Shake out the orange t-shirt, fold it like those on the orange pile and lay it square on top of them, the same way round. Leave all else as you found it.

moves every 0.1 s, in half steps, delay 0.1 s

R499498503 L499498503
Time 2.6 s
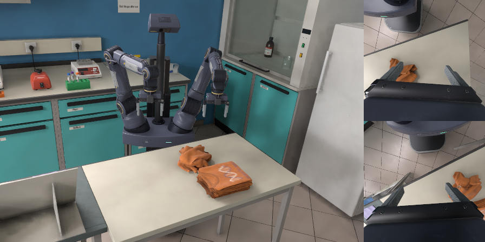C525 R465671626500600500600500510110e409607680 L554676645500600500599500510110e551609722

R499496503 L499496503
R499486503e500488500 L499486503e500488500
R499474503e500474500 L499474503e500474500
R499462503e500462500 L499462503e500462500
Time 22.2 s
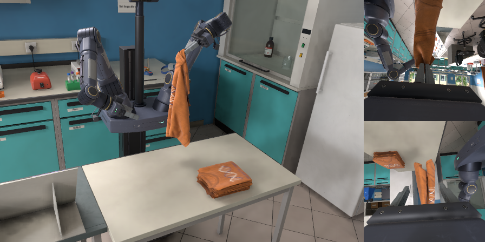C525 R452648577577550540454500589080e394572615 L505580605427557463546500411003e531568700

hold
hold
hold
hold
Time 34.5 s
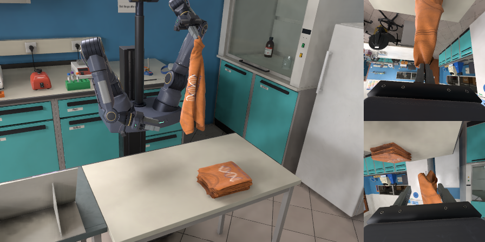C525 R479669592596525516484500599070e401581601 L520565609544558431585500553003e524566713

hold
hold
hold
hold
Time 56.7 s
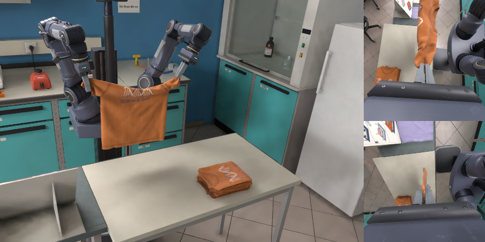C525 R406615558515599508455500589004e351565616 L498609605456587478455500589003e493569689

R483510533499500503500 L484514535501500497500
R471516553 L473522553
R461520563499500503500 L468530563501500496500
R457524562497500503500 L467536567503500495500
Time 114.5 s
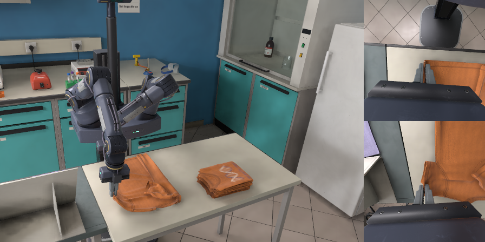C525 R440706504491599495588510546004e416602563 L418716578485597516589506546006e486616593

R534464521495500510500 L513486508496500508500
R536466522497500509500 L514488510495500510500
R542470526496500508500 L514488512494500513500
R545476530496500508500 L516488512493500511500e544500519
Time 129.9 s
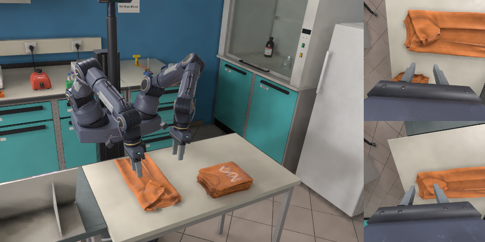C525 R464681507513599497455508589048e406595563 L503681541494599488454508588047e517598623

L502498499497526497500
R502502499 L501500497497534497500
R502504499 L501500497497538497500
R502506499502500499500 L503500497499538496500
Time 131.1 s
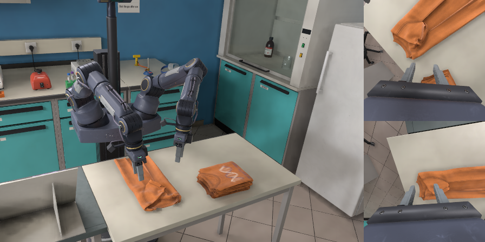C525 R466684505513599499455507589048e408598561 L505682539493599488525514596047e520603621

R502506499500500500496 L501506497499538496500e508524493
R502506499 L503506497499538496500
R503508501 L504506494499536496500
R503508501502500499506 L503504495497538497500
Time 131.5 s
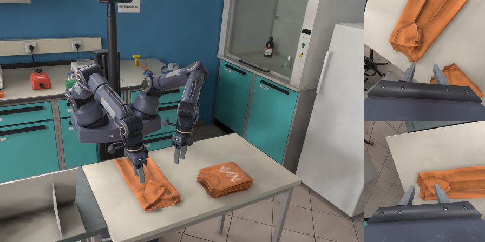C525 R467685505513599499455507589051e409600560 L506683538492599489551514585047e522607620

R502510499 L501504496497538497500
R504508499 L503506495496538495500
R504508499 L502506493498538494500
R504508501 L502506493499536496500
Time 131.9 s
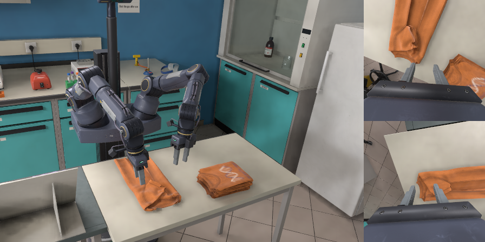C525 R468688504513599500455506589047e410602559 L507685536491599489572514568047e523610619

R502508499 L502504493497538497500
R502508499502500499500 L503506495497538497500e506524492
R502508499 L503506495497538497500
R503508501 L502506493497538497500
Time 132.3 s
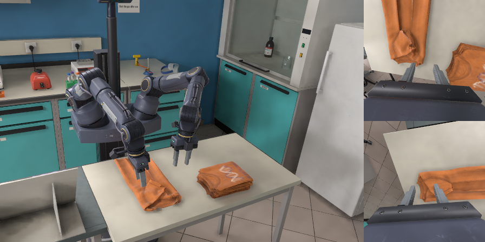C525 R468690504513599501455505589047e411605558 L508687534491599490590513542047e523614617

R503508501501498502500 L501508491497538497500
R502508499 L499508492497536497500
R502508499 L497508490497536497500
R501508502 L497508490497538497500
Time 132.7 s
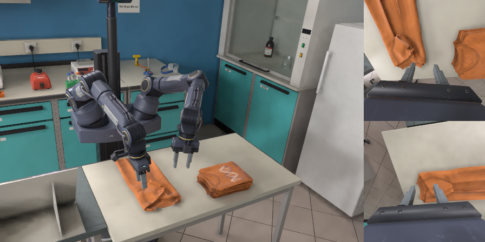C525 R469692503512599502454504589047e412607558 L508689532490599490598512516047e523618615

R501508502502500499500 L498508488497538497500
R501508504 L498510488497538497500
R501510502 L497510490497538497500
R501510502501500502500 L497510490497536497500e497526484
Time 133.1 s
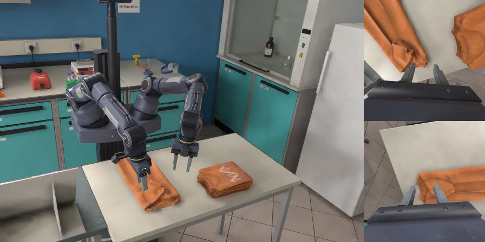C525 R470694504513599503454503589047e413608557 L508691529489599491599510488047e522621612

R501510502 L497512490497536499500
R501510504500500500503 L497514490497538499500
R503514503502500499500 L497516490497538497500
R503514501 L496516489497538497500
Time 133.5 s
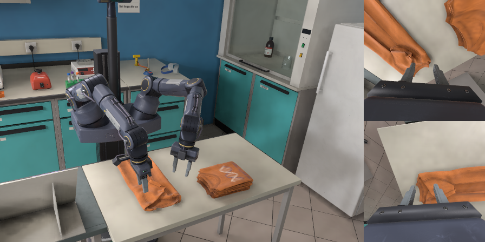C525 R471696504512599503454503589047e414610556 L507694527488599492592508461047e521626609

R504516501 L498520488497538497500
R504516501501500502503 L498522486497538497500
R505518503501500502496 L498522488497538497500
R504520501 L498526488497538497500
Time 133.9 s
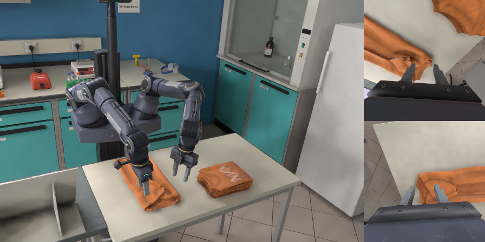C525 R472700504511599504454501589050e415613556 L507698525488599494580505440047e519629606

R504524501 L499528490497538497500
R504526501502500499506 L498530488497538497500
R504528501503500501500 L498532488497536497500
R506534498503500501500 L499536490499532498500
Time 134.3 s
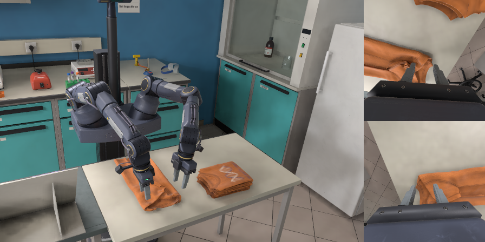C525 R473705503511599505454501589046e417618555 L507704522489599495560503420047e516634603

R504540494505500503500 L500542494503522501500
R502540493508498504500 L499544496506510504500
R499526496 L497528499505504503500
R498508501503500501500 L498510501
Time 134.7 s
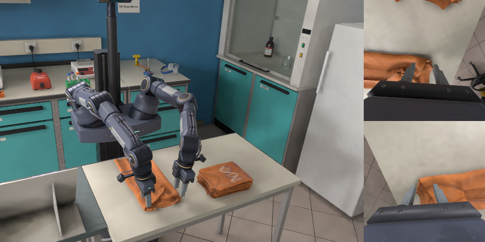C525 R474713502509599509454496589046e420629553 L507712520487599499546505411047e510641598

hold
hold
hold
hold
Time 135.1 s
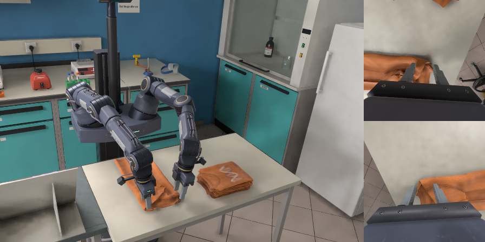C525 R474714502508599510454495589046e421632553 L507714519487599500545506411047e509643597

L499498504
L499496504
L499496504
hold
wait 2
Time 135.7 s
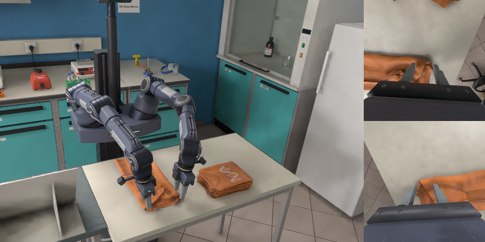C525 R474714502508599510454495589046e421632553 L507714520487599500545506411047e509643598

R497504505 L499502503
R497508505 L499506503
R497512503 L499512503
R499516503 L497514503
R499518504 L496516501
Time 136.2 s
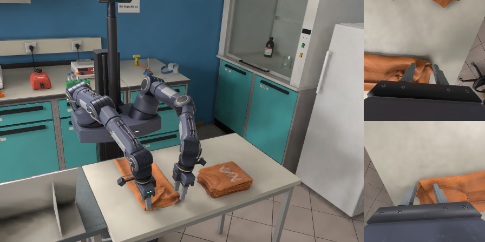C525 R474716502508599510454495589046e421632553 L508715520487599500545506411047e509643597

R499516504 L498516501
R497514505 L500516500
R497514505 L501514502
R497512503 L499512503
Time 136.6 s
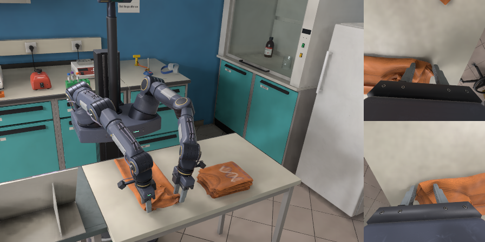C525 R474720502508599510454495589046e421635553 L508719519487599500545506411047e508646596

R499508503 L499508504
R499504503 L499504504
hold
hold
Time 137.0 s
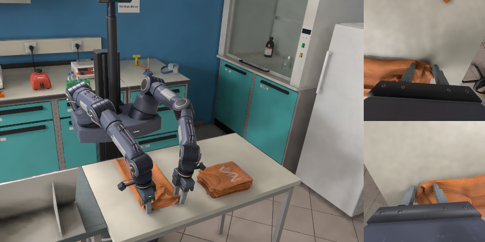C525 R474721502508599510454495589047e421636553 L508721519487599500545506411047e508647597

hold
hold
hold
R497502505499500498493 L499500503499500498492e505508503
R496502506499500498486 L497500505499500498486
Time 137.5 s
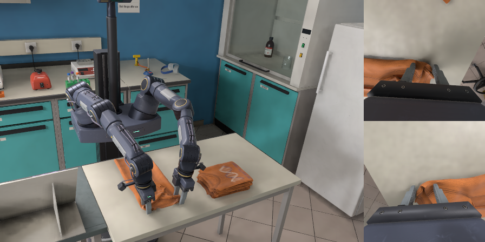C525 R474721502508599510454495589046e421636553 L507721519487599500545506411047e508647596

R496502508 L496500506
R496502508500500500490 L494502506500500500479
R497502509500500500490 L494502508
R496502508498500501490 L496500508498500501490
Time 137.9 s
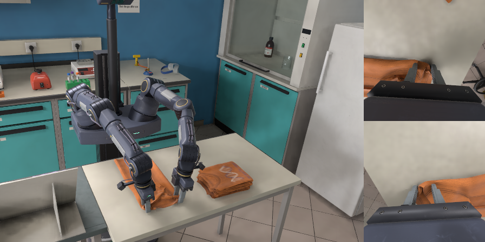C525 R474721503509599510454495589033e420634553 L507721520487599500545506411026e509647598

R496504508500498500490 L498502507498500501490
R494502508500498500490 L496502508500500500490
R494502508500500500490 L496502508500500500490
R494502508500500500490e504492501 L496502508
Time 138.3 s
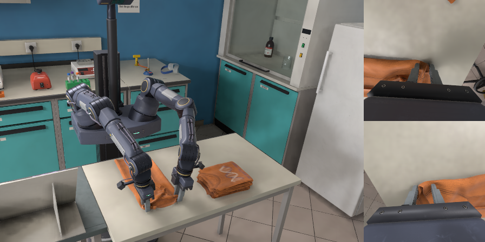C525 R473721504508599510453495588028e420633553 L506721521487599499545506411024e511646598

R496504508499500498490 L498502507500500500491
R496504508500500500490e502498499 L496504508499500498492e505506503
R496502508500500500490 L494504508
R497502505500500500490 L496504508500500500495
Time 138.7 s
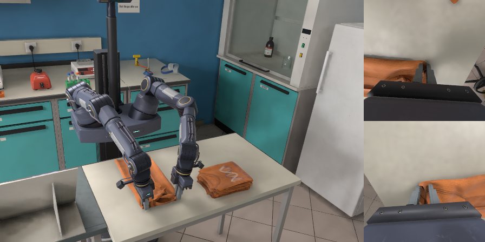C525 R473721505509599510454495588016e420630553 L506721522487599499545505411008e512645599

R499504504500500500492
R499504504500500500492 L497504505
R497502505500500500492
R499504503500500500495
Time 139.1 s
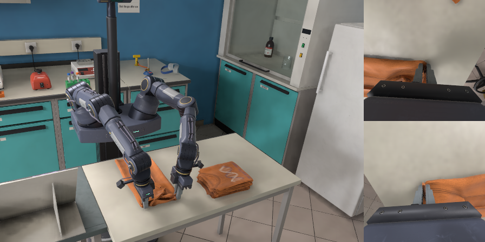C525 R473721505509599510454495588006e420630553 L506721523487599499546505411007e513645600

hold
hold
hold
hold
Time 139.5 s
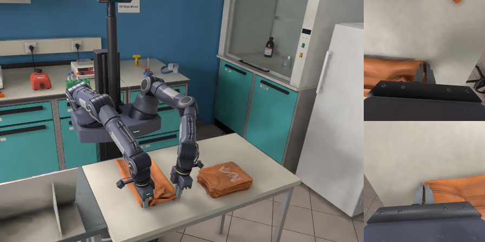C525 R473721505509599510454495588004e420630553 L506721523487599499546505411005e513645600

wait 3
R494490508497500499500 L498490507497500499500
R492474513495500497500 L497474509497500497500
R487452517492500496500 L495452516494498496500
R483438518491500497500 L490438520492498496500
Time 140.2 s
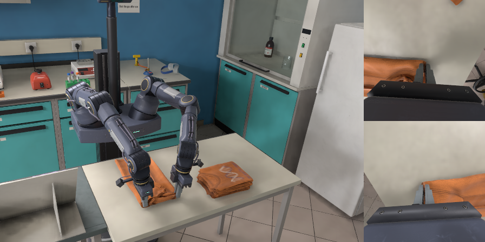C525 R472719506509599509454497589004e419625553 L505719523488599498546504411005e515643602

R480430523490502495500 L486434528490500495500
R483436531492502496500 L481440531492500496500
R480438536494500496500 L481442540493500498500e529456539
R477442541495500497500 L479444545495500497500
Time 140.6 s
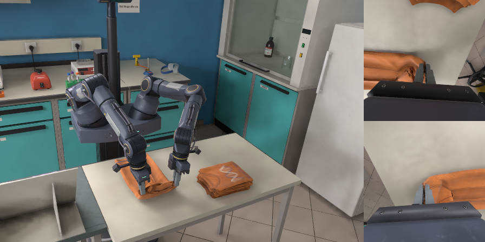C525 R468705512513599502455504589004e412603559 L502705529492599491546496411005e524629611

R475444546495500497500 L476448550495498497500
R474448548495502497500 L472452549495498497500
R472454551495502497500 L470456552495500497500
R471460553495500497500 L470462552497500497500
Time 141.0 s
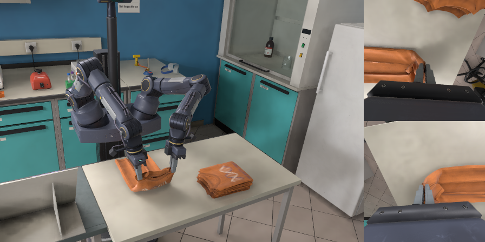C525 R464695520515599498455508589004e406592565 L498696538493599487547492412005e527620618

R470464556495500497500 L470466552497500497500e510464537
R466468557495500497500 L467468555495498497500e508466539
R466476557495500497500 L468474557495498497500
R465480560495502497500 L467478561495500497500
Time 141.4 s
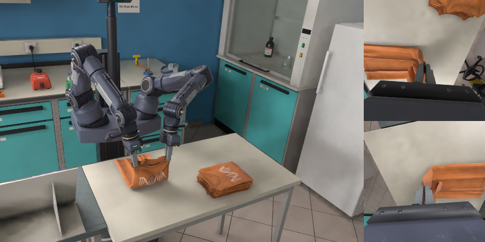C525 R458687532517598494456513589004e399581574 L492688549496599484547488413005e529611626

R463484562493502498500 L465484562495500497500
R465490562493500498500 L466492557495500497500
R465502560495500497500 L467500555495500497500e500476527
R465512562495500497500 L466508557495500497500e500480525
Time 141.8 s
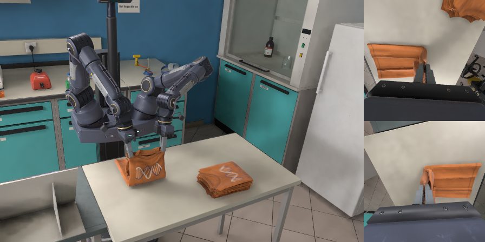C525 R451684544519598490457518588004e393573583 L486685561498598480547483413005e529603634

R467520559495500497500 L467518559495498497500e498482520
R470524556495502497500 L469526560494498496500
R469526554495502497500 L468530559494500496500
R469528554493500498500 L465530555495500497500
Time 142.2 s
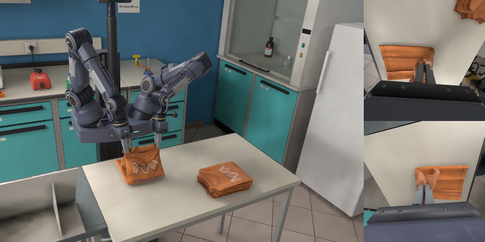C525 R445688557521597486458522588004e391569590 L479689573500597476548478415005e528598639

R470532552492500496500 L468532550493500498500
R472540551494500496500 L472536545492498496500e496506482
R474548548495502497500 L476544543494498496500e501520470
R476552542493502498500 L479548540495500497500e503530463
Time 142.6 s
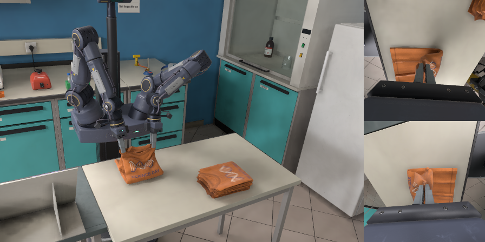C525 R439695567523596482458527587004e397568596 L473696584502596471547473416005e526597637

R481544531 L483542533495500497500e503532465
R486532521495500497500 L487532523
R491518511 L489518512
R496504506 L496504506
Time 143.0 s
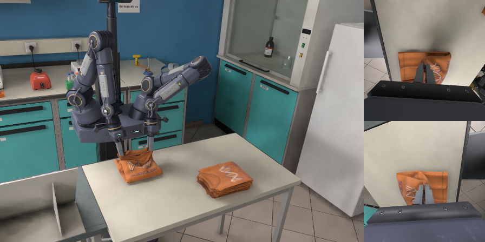C525 R435704574524595478459530586004e412572602 L470705591504595468547470417005e527603630

hold
hold
hold
R497506505 L497504505497500499500
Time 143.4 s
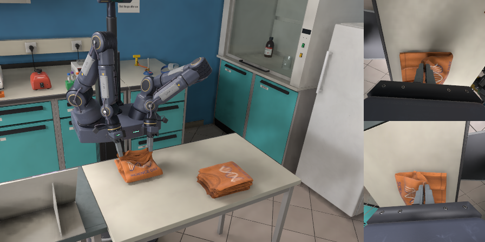C525 R435705575524594477459531586004e414573603 L469705591504595468547470417005e527604630

R495514510 L494512513
R490522516497500499500 L490518520497500499500
R488524516e540524500 L488522523497498499500
R487526517e539526498 L488524523
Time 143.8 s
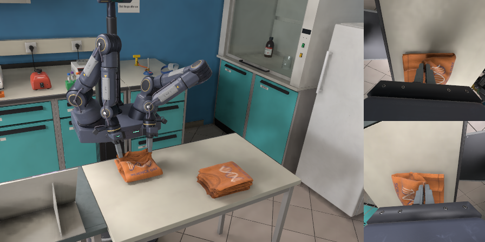C525 R434709577525594477460532586004e419575604 L468708594504594467547468418005e527607627

R487526517499502498500 L488524521497500499500
R487528519 L486524521497500499500
R487526517497500499500 L486522521497500499500
R488520514 L488518516
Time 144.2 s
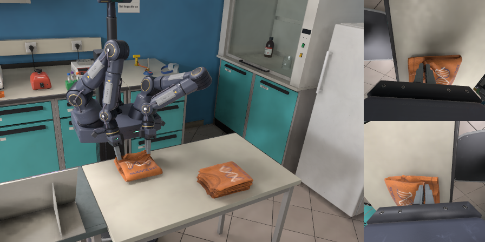C525 R432714581525594476460533586004e427582604 L466714598505594465547467418005e527614622

R491514511 L491514511497500499500
R494506506
L497502503
hold
